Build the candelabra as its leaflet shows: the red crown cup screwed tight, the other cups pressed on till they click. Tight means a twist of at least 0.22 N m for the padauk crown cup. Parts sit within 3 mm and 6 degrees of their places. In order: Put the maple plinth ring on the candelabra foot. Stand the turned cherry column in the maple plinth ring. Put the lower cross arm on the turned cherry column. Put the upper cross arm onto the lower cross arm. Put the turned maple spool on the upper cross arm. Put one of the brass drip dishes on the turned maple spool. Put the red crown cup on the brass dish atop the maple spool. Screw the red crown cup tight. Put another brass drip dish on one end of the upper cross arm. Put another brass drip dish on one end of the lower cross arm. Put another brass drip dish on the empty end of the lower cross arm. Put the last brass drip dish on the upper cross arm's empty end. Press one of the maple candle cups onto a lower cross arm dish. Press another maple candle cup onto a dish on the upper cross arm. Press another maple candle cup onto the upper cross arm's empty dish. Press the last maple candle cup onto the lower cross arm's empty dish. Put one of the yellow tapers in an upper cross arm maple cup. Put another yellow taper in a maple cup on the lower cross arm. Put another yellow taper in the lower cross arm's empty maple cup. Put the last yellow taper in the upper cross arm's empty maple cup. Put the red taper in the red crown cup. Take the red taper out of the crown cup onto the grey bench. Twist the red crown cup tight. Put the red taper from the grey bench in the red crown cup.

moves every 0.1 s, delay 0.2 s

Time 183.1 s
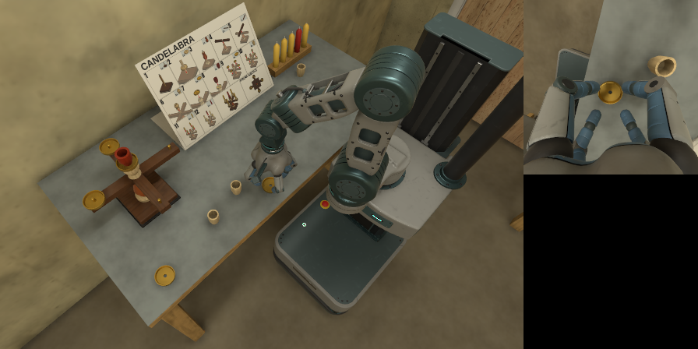C559 R509721379500600500466500594058t500462658i538500658m500538658r462500658e555605356

hold
hold
hold
R501509501
R502519502
R502521501
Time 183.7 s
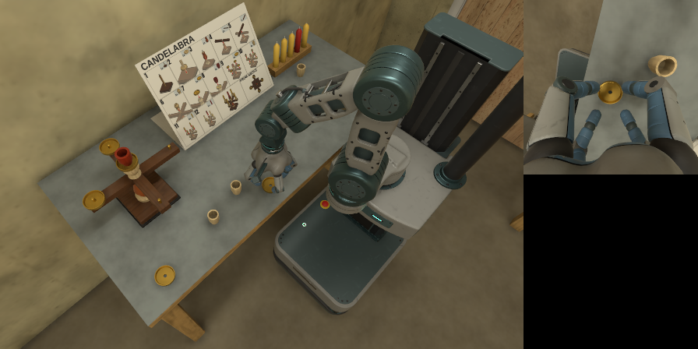C559 R509722380500600500466500594058t500462658i538500658m500538658r462500658e553605357

R501517500
R501510500e493504501
R500504500
hold
Rt500506500i495500500m500495500r505500500
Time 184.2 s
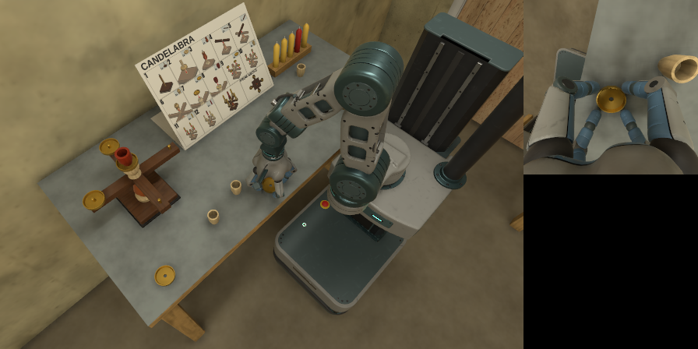C559 R510730380500600500466501594058t500462658i538500658m500538658r462500658e547607360

hold
Rt500506500i495500500m500495500r505500500
Rt500501500i495500500m500498500r505500500
Rt500503499i497500499m500496499r503500499
Rt500507497i491500497m500490497r509500497
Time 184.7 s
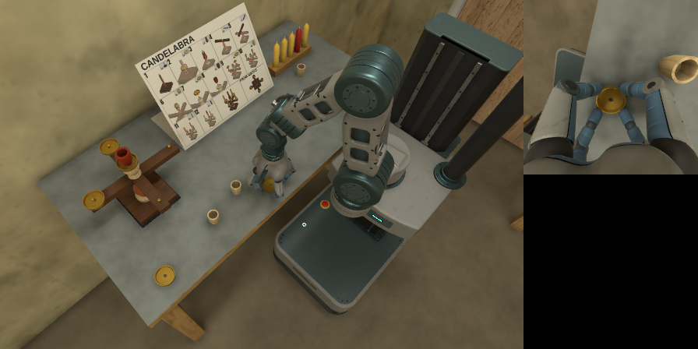C559 R510730380500600500466500594050t500466658i534500658m500535658r466500658e547607360

Rt500511495i486500494m500485494r515500494
Rt500511496i484500494m500483494r516500494
R500500500t500505499i492500497m500491497r508500497e503503496
Ri499500500m500499500r501500500
R501501500t500501500i497500499m500497499r503500499
R500501500t500502500i496500499m500496499r504500499
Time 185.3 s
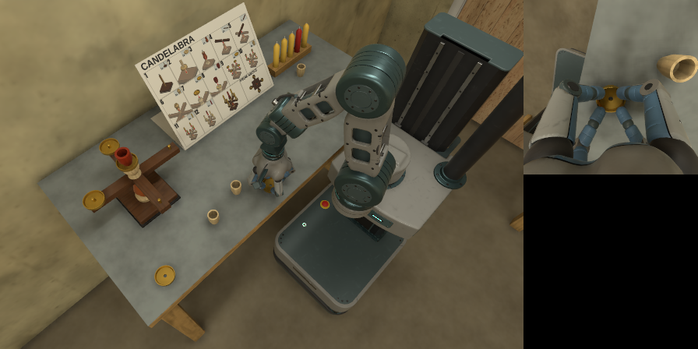C559 R510730380500600500466500594034t500474655i526500655m500527655r473500655e549608359

Rt500503499i495500498m500495498r505500498
Ri494500498m500493498r507500498
Rt500504498i492500497m500492497r508500497
R500500500
R500495500
R499487500500499500500t500505498m500491496r509500496
